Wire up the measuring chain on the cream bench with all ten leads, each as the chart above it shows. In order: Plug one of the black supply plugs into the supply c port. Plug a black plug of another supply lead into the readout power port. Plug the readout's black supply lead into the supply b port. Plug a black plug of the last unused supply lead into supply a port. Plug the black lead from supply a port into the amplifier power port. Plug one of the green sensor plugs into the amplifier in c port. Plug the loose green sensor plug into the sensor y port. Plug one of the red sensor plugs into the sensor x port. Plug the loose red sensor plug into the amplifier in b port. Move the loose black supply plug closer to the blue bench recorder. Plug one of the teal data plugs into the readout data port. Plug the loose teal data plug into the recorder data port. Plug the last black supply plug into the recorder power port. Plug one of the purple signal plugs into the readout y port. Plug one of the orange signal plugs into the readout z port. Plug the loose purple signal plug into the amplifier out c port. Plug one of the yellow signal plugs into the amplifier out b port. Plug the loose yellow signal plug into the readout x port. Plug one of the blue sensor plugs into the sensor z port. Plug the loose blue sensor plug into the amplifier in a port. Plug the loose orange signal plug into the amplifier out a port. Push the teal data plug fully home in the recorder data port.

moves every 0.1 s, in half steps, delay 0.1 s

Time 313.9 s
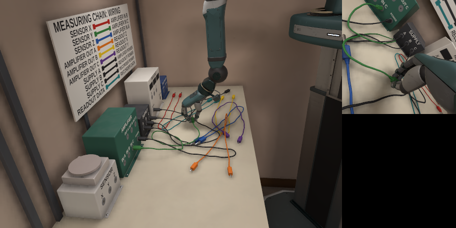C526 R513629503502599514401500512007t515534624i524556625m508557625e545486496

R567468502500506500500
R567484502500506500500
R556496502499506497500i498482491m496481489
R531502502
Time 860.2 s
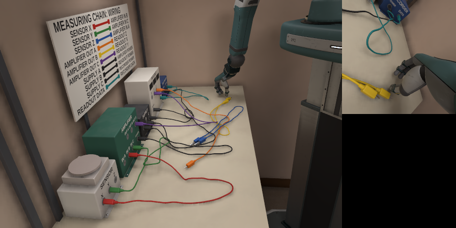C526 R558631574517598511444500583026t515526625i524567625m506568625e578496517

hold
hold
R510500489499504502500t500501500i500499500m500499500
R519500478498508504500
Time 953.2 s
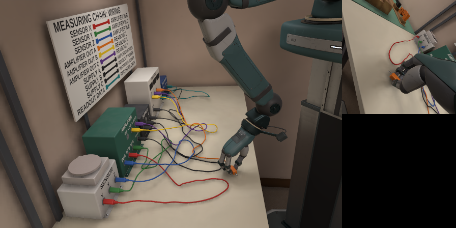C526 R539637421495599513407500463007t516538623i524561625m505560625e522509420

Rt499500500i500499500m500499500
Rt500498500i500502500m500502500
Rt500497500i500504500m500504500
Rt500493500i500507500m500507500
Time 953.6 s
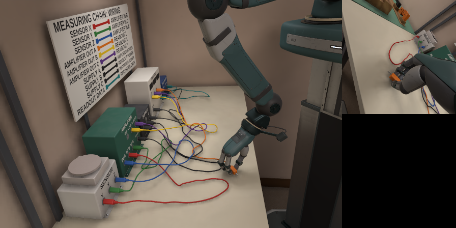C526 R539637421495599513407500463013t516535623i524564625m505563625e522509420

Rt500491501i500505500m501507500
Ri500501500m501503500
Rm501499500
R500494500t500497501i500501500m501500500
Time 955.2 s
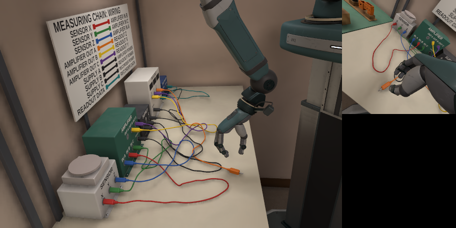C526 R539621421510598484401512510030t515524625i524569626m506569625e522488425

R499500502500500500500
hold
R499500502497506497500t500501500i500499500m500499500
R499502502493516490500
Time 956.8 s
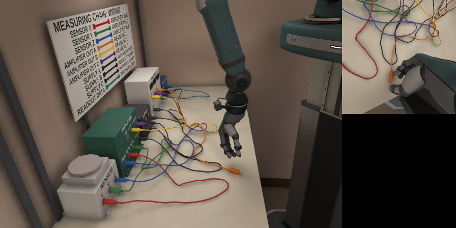C526 R540623422516580442478560577028t515525625i524568626m506568625e524478430

R504504502505552474500
R503504499508552473500
R503504497511550472500
R503504497514550474500
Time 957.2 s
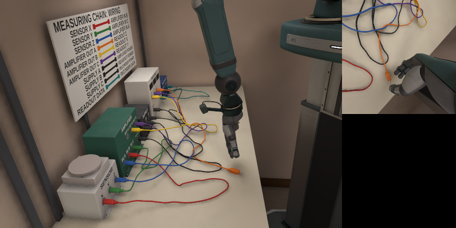C526 R540624422508581442522555580028t515525625i524568626m506568625e524477428

R503502497519548473500
R503502497522548473500
R502504496525546474500
R502504496527544475500
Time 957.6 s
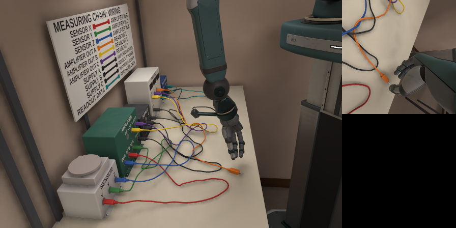C526 R541625422505588453560535572028t515525625i524568626m506568625e524479424

R502502496531542477500
R502502496532540479500
R500502496531534481500
R501504498525526485500
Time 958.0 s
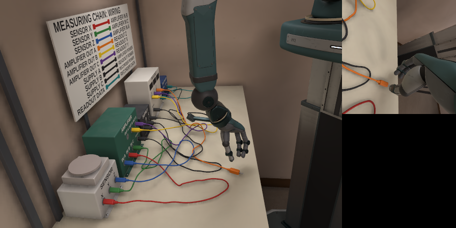C526 R541626422509596473583508556028t515525625i524568626m506568625e524484419

R501502498518516491500
hold
hold
hold
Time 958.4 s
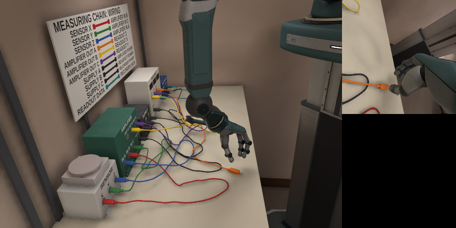C526 R542626422512597480587500550028t515525625i524568626m506568625e524487418

R492514498t500498500i500502500m500502500
R486530496
R487538494500498500500i500502500
R490540493
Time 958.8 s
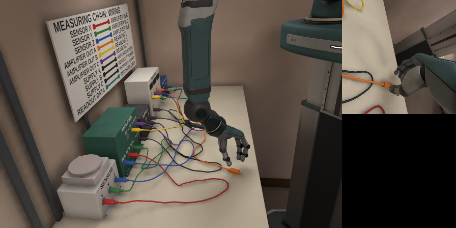C526 R539631421512597480586500550032t515523625i524570626m506570625e523492417

R493536497
R498528499
R500516500
hold
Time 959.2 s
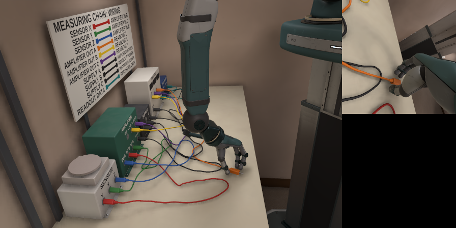C526 R539637421512597480586500551032t515523625i524571625m506570625e522498417

Rt500513500i500488500m500488500
hold
Rt500509500i500490500m500492500
Rt501509497i499496498m500498498
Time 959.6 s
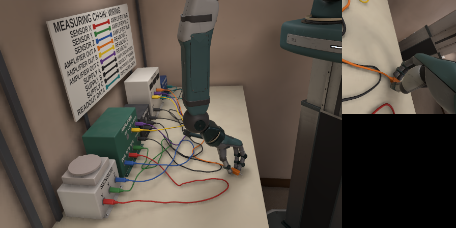C526 R539637421512597480586499550013t515533625i524561626m506561626e522498416

Rt502522490i498492496m499492494
Rt504531483i497486493m499485491
Rt503529485
Rt503529486i498483494m499483492
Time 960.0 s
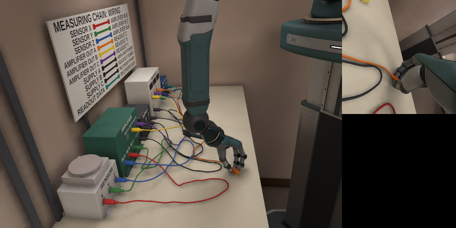C526 R539637421512597480586500551008t516538622i523561624m506561624e522498416

Rt502528486
hold
Rt502529485
R497494503
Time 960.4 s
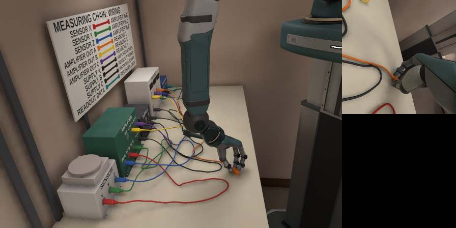C526 R539637421512597480586500551008t516537623i523560625m504560624e522498417

R493476506
R490456508495500502500t501527487i498485494m501486493
R483442512489496504500t500520492i498489496m501489495
R477436516481488509500t500521491i498488496
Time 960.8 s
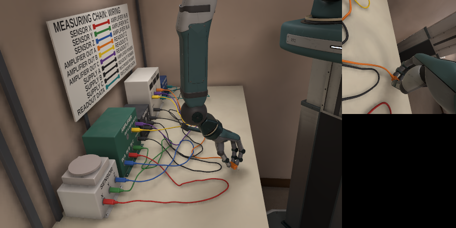C526 R536629422510597476586504551008t516537623i524560625m506560624e523489420

R470438521474480514500
R466442522467470518500
R461446522466462522500t500521491i499489496
R461448522469458525500t500523489i498488495m500487494
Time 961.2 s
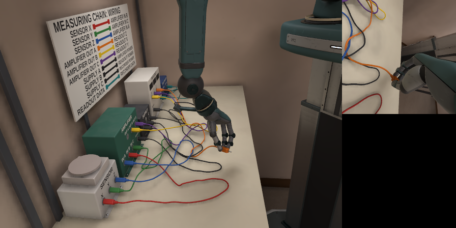C526 R529615426505590456571528565008t516537623i523560625m506560624e526473430

R462450520472454527500t500522491i498489496m500488495
R464456516476452524500t500525489i498487495m499487494
R469464514479448521500t501528486i498486494m499485492
R473474512482446520500t501527487
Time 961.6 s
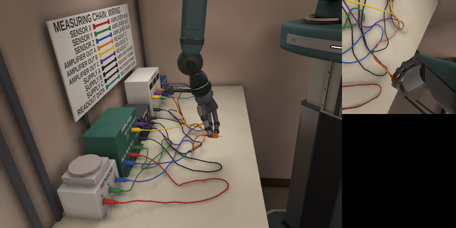C526 R522606430507581443542550576008t515537623i523560625m506560624e530464436

R474480508484446519500t500522491i499490496m500488494
R475482506488444516500t500521492m499489495
R478484505489444515500t500520492i499491497
R478484505491442515500
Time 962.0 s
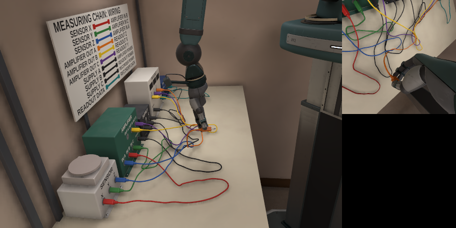C526 R516601431524576440496562578008t515536623i524559624m507560624e533458440

R478484505492442516500
R480484506494444517500
R480482504497442516500
R479482503498442514500
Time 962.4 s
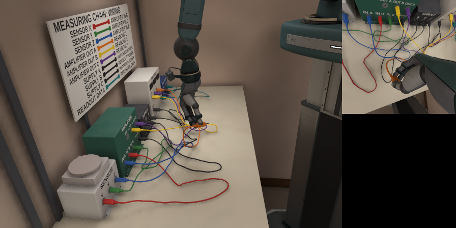C526 R512598433539578451456563564008t515537623i524560625m507560624e535455440

R479484502500442515500
R479484502500442513500
R479486502503442512500
R477490502504442511500
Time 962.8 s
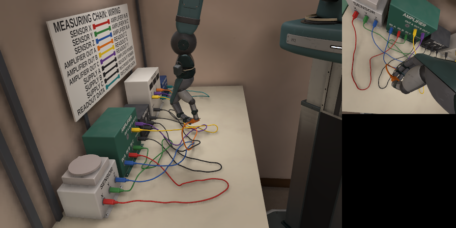C526 R508594434549583472427556538008t515537623i524560625m507560624e537453440

R473494501505442509500
R469500501505440504500
R467504500505440503500
R465506499505440503500
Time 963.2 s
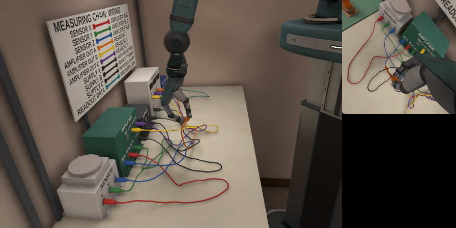C526 R501594436552585498415552503008t515537623i524560625m507560624e536454438

R464508501506440501500t501524490i498489496m499487494
R466508502506440501500t502527487i497488495m499485492
R466508502506440501500t503531484i497486494m498483491
R466506502506440501500
